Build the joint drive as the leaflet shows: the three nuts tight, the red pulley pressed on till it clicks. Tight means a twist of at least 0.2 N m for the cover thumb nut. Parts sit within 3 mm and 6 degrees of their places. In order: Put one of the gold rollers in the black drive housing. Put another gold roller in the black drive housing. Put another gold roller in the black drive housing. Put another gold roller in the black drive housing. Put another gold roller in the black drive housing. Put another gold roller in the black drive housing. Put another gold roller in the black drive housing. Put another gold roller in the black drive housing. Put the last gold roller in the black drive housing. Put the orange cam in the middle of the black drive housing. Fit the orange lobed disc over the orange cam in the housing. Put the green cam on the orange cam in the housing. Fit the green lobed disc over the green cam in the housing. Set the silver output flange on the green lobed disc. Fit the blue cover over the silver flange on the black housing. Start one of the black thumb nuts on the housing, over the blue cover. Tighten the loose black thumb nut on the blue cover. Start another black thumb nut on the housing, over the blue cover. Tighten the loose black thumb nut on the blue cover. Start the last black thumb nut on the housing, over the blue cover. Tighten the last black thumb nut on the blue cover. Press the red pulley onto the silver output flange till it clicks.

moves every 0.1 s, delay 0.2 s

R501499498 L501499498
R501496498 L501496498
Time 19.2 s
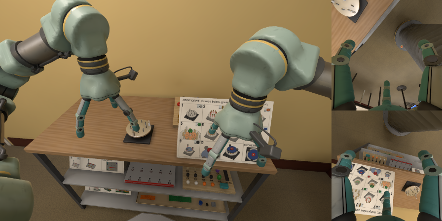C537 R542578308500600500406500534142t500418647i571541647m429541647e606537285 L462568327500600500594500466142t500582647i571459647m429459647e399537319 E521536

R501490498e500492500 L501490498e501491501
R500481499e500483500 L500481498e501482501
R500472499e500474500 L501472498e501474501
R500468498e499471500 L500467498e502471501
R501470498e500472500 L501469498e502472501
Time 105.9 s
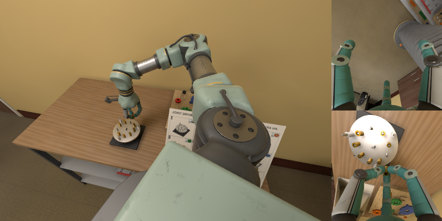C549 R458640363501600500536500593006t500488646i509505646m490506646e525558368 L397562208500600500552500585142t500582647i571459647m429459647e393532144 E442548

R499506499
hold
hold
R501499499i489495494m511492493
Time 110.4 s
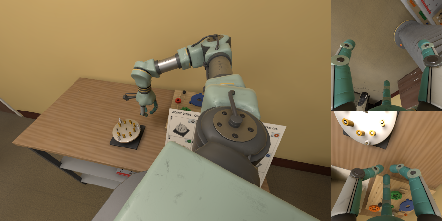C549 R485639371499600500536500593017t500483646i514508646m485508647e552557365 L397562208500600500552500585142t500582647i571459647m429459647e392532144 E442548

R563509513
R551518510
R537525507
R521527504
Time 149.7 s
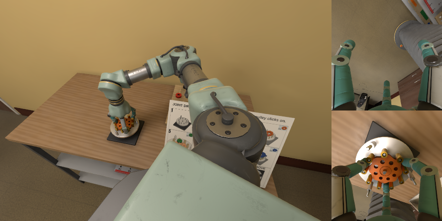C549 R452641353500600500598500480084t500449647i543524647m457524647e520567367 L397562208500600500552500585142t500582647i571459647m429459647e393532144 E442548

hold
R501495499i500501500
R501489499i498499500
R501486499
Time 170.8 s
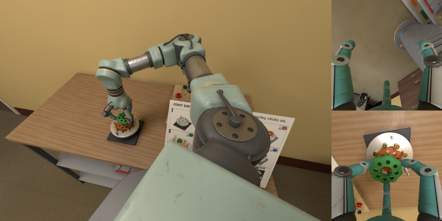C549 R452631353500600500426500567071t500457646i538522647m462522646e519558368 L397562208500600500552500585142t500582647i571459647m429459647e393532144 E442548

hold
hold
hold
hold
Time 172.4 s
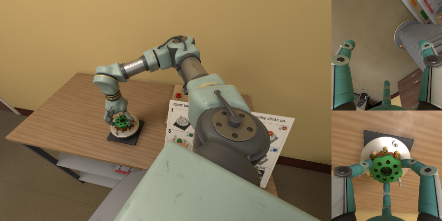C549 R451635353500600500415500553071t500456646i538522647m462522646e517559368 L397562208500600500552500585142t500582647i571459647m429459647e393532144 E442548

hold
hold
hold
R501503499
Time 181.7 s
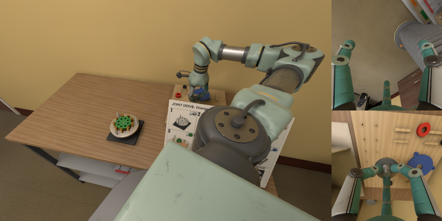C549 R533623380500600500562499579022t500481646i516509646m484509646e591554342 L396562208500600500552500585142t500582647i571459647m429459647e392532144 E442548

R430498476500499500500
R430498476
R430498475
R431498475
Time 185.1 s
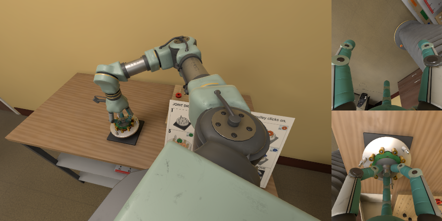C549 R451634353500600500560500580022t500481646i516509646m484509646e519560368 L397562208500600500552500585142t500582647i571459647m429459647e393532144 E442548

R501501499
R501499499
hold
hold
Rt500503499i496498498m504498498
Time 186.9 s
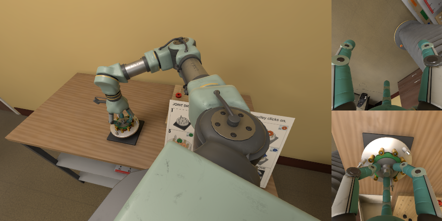C549 R451634353500600500560500580033t500476646i521512646m479512646e518560368 L397562208500600500552500585142t500582647i571459647m429459647e393532144 E442548

hold
hold
hold
R504493502t500495500i504502500m496502500
R509487505500501500500t500487500i511506500m489507500
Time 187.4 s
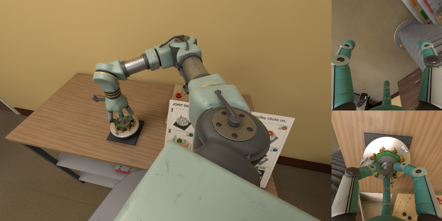C549 R451632353500600500560500580035t500475646i522513646m478513647e519559368 L397562208500600500552500585142t500582647i571459647m429459647e393532144 E442548

R521487511t500480500i517510500m482510500
R532491518t500476500i521513500m478513500
R546495526500501500500t500475500i523514500m477513500
R554497532t500476500i523513500m477513500
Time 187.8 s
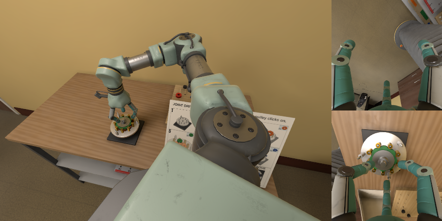C549 R458628357500600500561500579074t500454647i538522647m462522647e526557368 L397562208500600500552500585142t500582647i571459647m429459647e393532144 E442548

R560499536500501500500t500483500
R563499538500501500500
R564499538500502500500
R564499538
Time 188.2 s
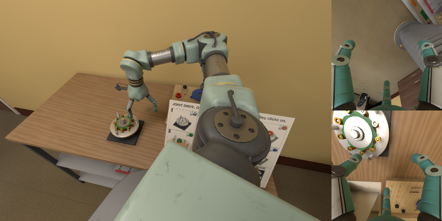C549 R478628370500600500562500579124t500430647i560535647m440535647e547555366 L397562208500600500552500585142t500582647i571459647m429459647e392532144 E442548

R564499538
R564499538500501500500
R564498538
R564498538
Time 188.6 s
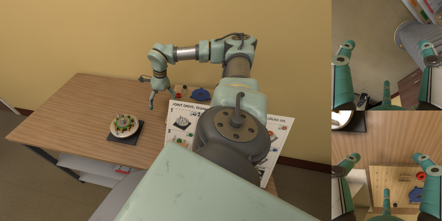C549 R502628384500600500563501578125t500429647i561535647m439535647e567555360 L397562208500600500552500585142t500582647i571459647m429459647e392532144 E442548

R566498538501501499500
R568499537500501497500
R568499537500502497500
R567500536500501497500
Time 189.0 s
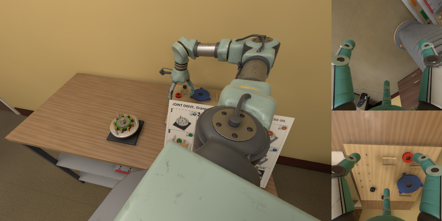C549 R526628399500600500564500577125t500429647i561535647m439535647e577554354 L397562208500600500552500585142t500582647i571459647m429459647e392532144 E442548

R563507533500501497500e502503498 Le499500502
R556516529500501497500
R541525521500501497500
R527529513501501497500
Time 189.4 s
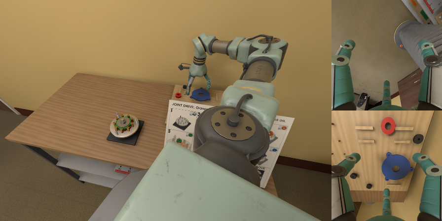C549 R549631412503600498565499576125t500429647i561535647m439535647e579555353 L396562208500600500552500585142t500582647i571459647m429459647e392533144 E442548

R514527505
R506520501
R502511498
hold
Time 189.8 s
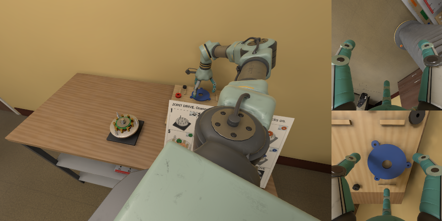C549 R556642416506600499566497575125t500429647i561535647m439535647e575556355 L396562208500600500552500585142t500582647i571459647m429459647e392533144 E442548

hold
hold
R500498499
hold
hold
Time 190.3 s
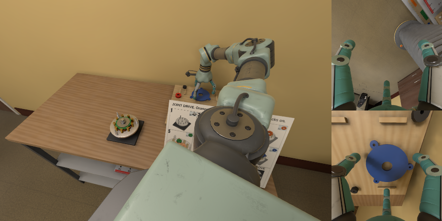C549 R557643416506600499566497575125t500429647i561535647m439535647e575556355 L397562208500600500552500585142t500582647i571459647m429459647e392533144 E442548

hold
R499498498
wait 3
R501503499
R503508500
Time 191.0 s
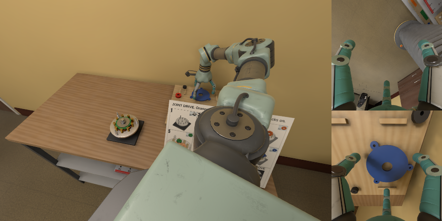C549 R556643416506600499566497575125t500429647i561535647m439535647e575556355 L397562208500600500552500585142t500582647i571459647m429459647e392533144 E442548

R502511499
R501510499
R500507498
R501504499
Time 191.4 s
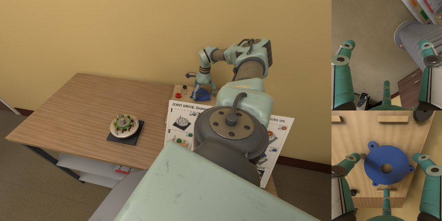C549 R557647416506600499566497575125t500429647i561535647m439535647e573557356 L397562208500600500552500585142t500582647i571459647m429459647e392533144 E442548

R500502498
hold
hold
hold
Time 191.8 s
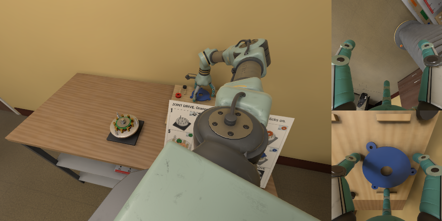C549 R557649416506600499566497575125t500429647i561535647m439535647e572557357 L397562208500600500552500585142t500582647i571459647m429459647e392533144 E442548

Rt500505500i497498500m503499500
Rt500513500i490495500m509495500
Ri490495500m509495500
Rt500508500i490494500m509495500
R501498499t500497500i500499500m499500500
Ri496497501m504498501
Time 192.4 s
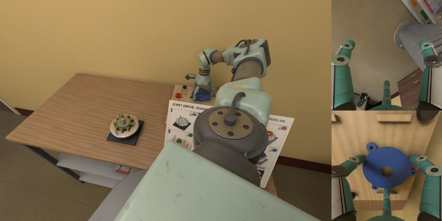C549 R557649416506600499566497575106t500440647i553531647m447531647e572557357 L397562208500600500552500585142t500582647i571459647m429459647e392533144 E442548

Rt500502501i491495501m509495501
Ri490495501
Rt500508500i487493499m512494499
hold
Ri488494500
R500495499
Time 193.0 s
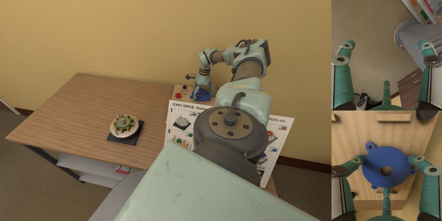C549 R557649416506600499566497575104t500438647i552529647m449529647e572557357 L397562208500600500552500585142t500582647i571459647m429459647e392533144 E442548

R500492499
R500487499500500501500
R501485498500500502500
R501487498
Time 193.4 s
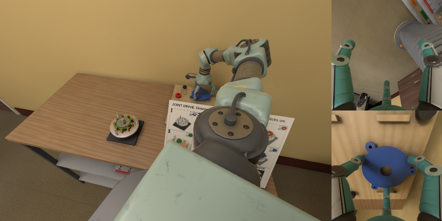C549 R557647416506600499566497575104t500438647i552529647m449529647e573557356 L397562208500600500552500585142t500582647i571459647m429459647e392533144 E442548

R501492498501500501500
hold
hold
hold
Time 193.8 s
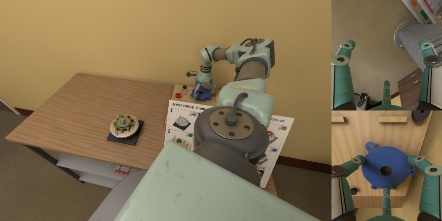C549 R557644416504600500566498575104t500438647i552529647m449529647e575556355 L397562208500600500552500585142t500582647i571459647m429459647e392533144 E442548

R500491499500503501500
R499483498501506501500
R496472495501510501500
R490466491502512501500
R478464485502514501500
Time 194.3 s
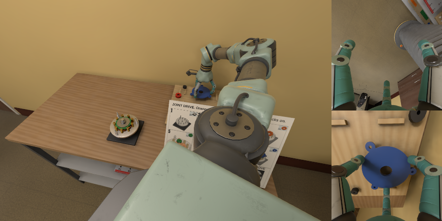C549 R556641416503600500570498572104t500438647i552529647m449529647e577555353 L397562208500600500552500585142t500582647i571459647m429459647e392533144 E442548

R465468477501516501500e509499493
R452478470501516502500e503501497
R444488466501516502500e497502501
R441494464501516502500e491502505
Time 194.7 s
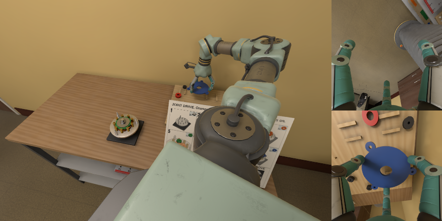C549 R547629410502600501582498558104t500438647i552529647m449529647e582554350 L396562208500600500552500586142t500582647i571459647m429459647e392533144 E442548

R440497463501516501500
R440498463501516502500
R440498463501516502500
R441498463500516502500
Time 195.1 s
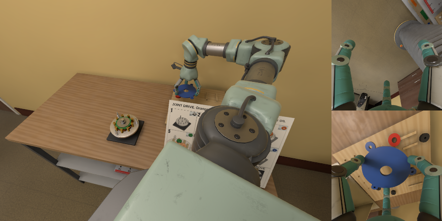C549 R525627397501600503592498540104t500438647i552529647m449529647e578555353 L397562208500600500552500585142t500582647i571459647m429459647e392533144 E442548

R441498463500516501500
R441498463500516501500
R440498463500516501500
R440498463499516501500
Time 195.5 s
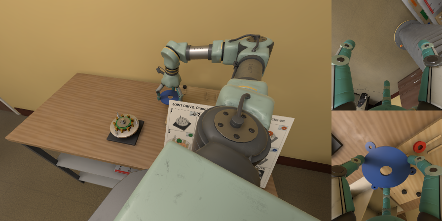C549 R503627384500600504598499521104t500438647i552529647m449529647e567555360 L397562208500600500552500585142t500582647i571459647m429459647e392533144 E442548

R440498463499516501500e445500519
R441498463500516501500e440498516
R441497463500516501500e439500512
R444498465500516501500
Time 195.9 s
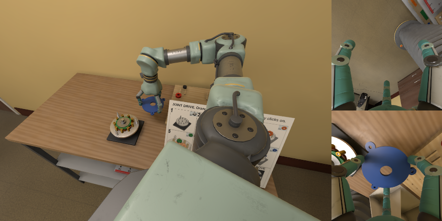C549 R481628370500600503600500500104t500438647i552529647m449529647e548555366 L397562208500600500552500585142t500582647i571459647m429459647e392533144 E442548

R449499468500516501500
R457500473500515501500
R464500478500514501500
R476502484500511501500
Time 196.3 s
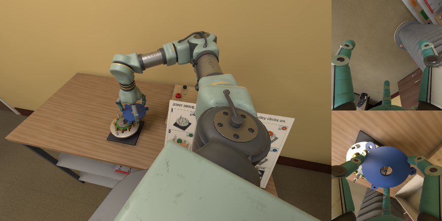C549 R461628358500600504598501480104t500438647i552529647m449529647e527557368 L397562208500600500552500585142t500582647i571459647m429459647e392533144 E442548

R486504490500508501500
R494503495500505501500
R499501498
Ri488495500
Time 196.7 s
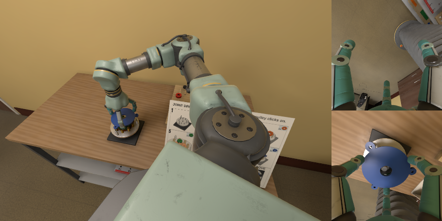C549 R452629353500600504594501467104t500438647i552529647m449529647e520559368 L397562208500600500552500585142t500582647i571459647m429459647e393533144 E442548

hold
hold
hold
hold
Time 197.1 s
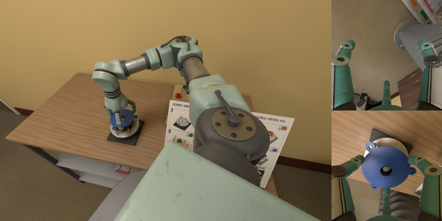C549 R452630353499600504594502466104t500438647i552529647m449529647e520559368 L397562208500600500552500585142t500582647i571459647m429459647e392533144 E442548

hold
R502499500
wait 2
R501498499
hold
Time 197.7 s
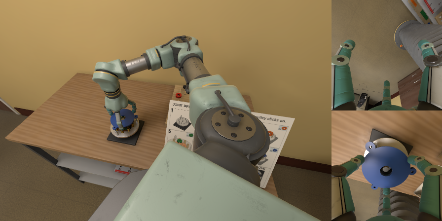C549 R452630353499600504594502466104t500438647i552529647m449529647e520559368 L397562208500600500552500585142t500582647i571459647m429459647e392533144 E442548

hold
R500501498
R500503498500499500500
R500504498
R501503499
R501503499
R501502499
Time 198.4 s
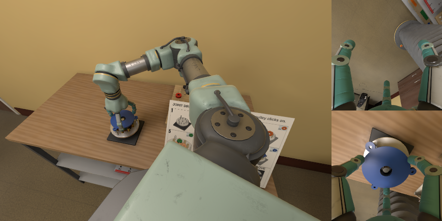C549 R452632352499600503594502466104t500438647i552529647m449529647e519560368 L397562208500600500552500585142t500582647i571459647m429459647e392533144 E442548

R501501499
hold
hold
hold
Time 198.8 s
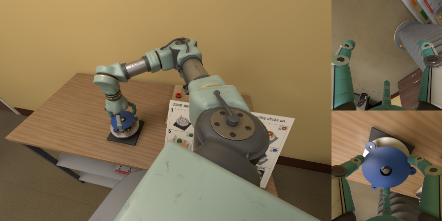C549 R452633352499600504594502466104t500438647i552529647m449529647e519561368 L397562208500600500552500585142t500582647i571459647m429459647e392533144 E442548

R501503499
R501507499
R501508499
R501505499
hold
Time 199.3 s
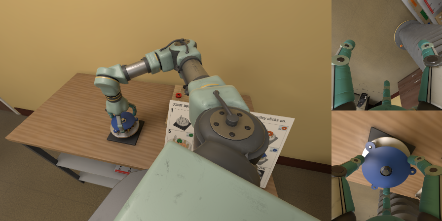C549 R452635352500600504594502466104t500438647i552529647m449529647e519562367 L397562208500600500552500585142t500582647i571459647m429459647e392533144 E442548

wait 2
R501499500t500503500i494498500m506497500
Rt500501500i500500501m500500501
Rt500499500i501501500m499501500
Rt500497500i502501500m498501500
Rt500496500i503502500m497502500
Rt500495500i505503500m495503500
Rt500497500
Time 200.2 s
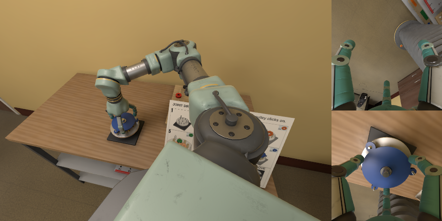C549 R452636352499600503594502466109t500435647i554530647m446530647e519562368 L397562208500600500552500585142t500582647i571459647m429459647e392533144 E442548

Rm497502500
hold
Ri501501500
R501496499
R501492499499500500500
R501488499498500500500
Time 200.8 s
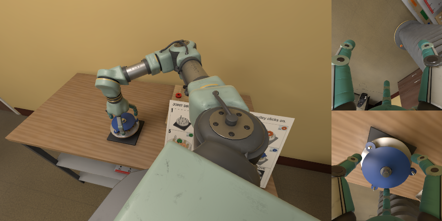C549 R452636352499600504594502466119t500432647i558533647m441533647e519562367 L397562208500600500552500585142t500582647i571459647m429459647e392533144 E442548

R500487500497500500500
R500489500
hold
R501496499
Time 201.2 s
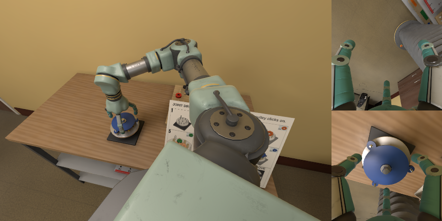C549 R452633352500600501594501466120t500432647i559534647m441533647e520561368 L397562208500600500552500585142t500582647i571459647m429459647e392533144 E442548

R501498499
hold
hold
R506494502t500509500i494497500m507497500
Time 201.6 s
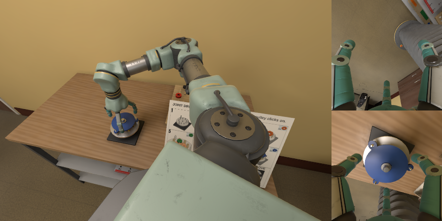C549 R452632352500600500594501466120t500432647i559534647m441533647e520560368 L397562208500600500552500585142t500582647i571459647m429459647e392533144 E442548

R514490505t500513500i491495500m510495500
R526488510i491495500m510495500
R537491515t500506500i491495500m510494500
R550495520t500503500i490495500m510494500
R560497523t500504500i490494500m510494500
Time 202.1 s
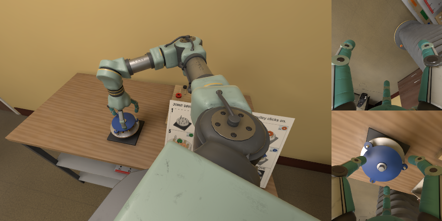C549 R458629355499600501594501466097t500444647i550529647m451529647e529558368 L397562208500600500552500585142t500582647i571459647m429459647e393533144 E442548

R568498524499500499500t500506500i490494500m510494500
R572499522t500508500i490494500m510494500
R574499520t500510500i489494500m511494500
R574499517t500512500i489494500m511494500
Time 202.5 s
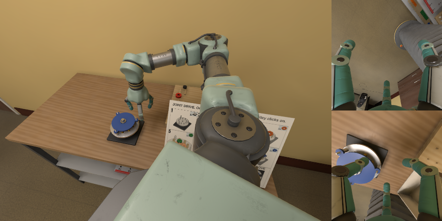C549 R479628364500600500594500466075t500450647i538522647m463521647e552556365 L397562208500600500552500585142t500582647i571459647m429459647e392533144 E442548

R575499514t500512500i489494500m509495500
R575499510t500513500i495497500m505497500e561494464
R576499506t500504499i498498499m502498499e559495461
R576499503t500507498i490494496m510494496e556496457
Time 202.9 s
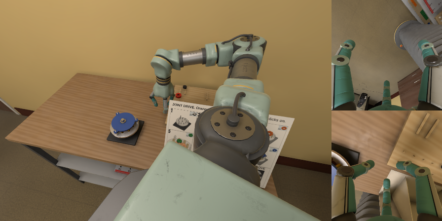C549 R507628370500600500594500466047t500464647i525515647m475515647e577554354 L397562208500600500552500585142t500582647i571459647m429459647e392533144 E442548

R576498500t500504500i498499500m501499500e551494453
R575500497e544493453
R570507495t500501500i500500501m500500501e538494455
R562515494t500501500i502501500m498501500
